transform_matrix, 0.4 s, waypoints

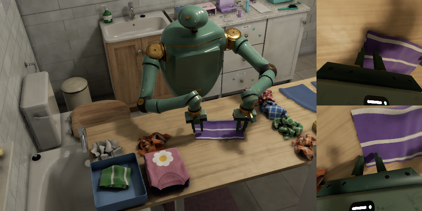R 497 -120 32, 3 12 -99, 27 96 12, 31. L 566 98 32, -3 -11 -99, -26 -96 12, 25. Base. Camera 1736 -583 1243, -77 16 -62, 26 96 -7
right matrix: -0.964 0.265 0.028 0.497 0.267 0.957 0.116 -0.120 0.004 0.119 -0.993 0.032; gripper: 0.031
left matrix: 0.966 -0.258 -0.028 0.566 -0.260 -0.959 -0.115 0.098 0.003 0.118 -0.993 0.032; gripper: 0.025
base: 0.000 0.000 0.000

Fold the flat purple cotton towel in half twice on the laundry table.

right matrix: -0.958 0.284 -0.037 0.520 0.278 0.953 0.119 -0.114 0.069 0.104 -0.992 0.048; gripper: 0.076
left matrix: 0.960 -0.277 0.036 0.522 -0.271 -0.955 -0.121 0.093 0.068 0.106 -0.992 0.048; gripper: 0.074
